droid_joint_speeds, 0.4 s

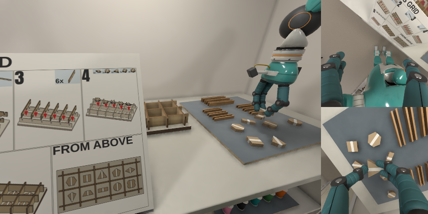R joints 47 136 -88 126 109 -35 46, 161 -550 99, 0 0 -100, 61 -79 0, 19, tips 0 -22 145, 12 11 147, -12 18 146. L joints 120 65 -52 107 -54 116 -8, 338 154 454, 0 0 -100, 0 -100 0, 126, tips 0 75 145, 12 -74 147, -12 -74 147. Torso joints 463. Base. Head -46 25. Camera 171 -66 264, 63 -65 -42, -72 -70 0

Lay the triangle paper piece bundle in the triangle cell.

[0.05, -0.43, 0.60, 0.01, -0.35, -0.45, 0.69, 0.96, 0.000, 0.000, 0.000, 0.000, 0.000, 0.000, 0.000, 0.000, 0.000, 0.00, 0.00, 0.00, 0.00, 0.00, 0.00, 0.00, 0.00, 0.000, 0.000, 0.000, 0.000, 0.000, 0.000, 0.000, 0.000, 0.000, 0.000, 0.000, 0.000, 0.000, 0.00, 0.00]
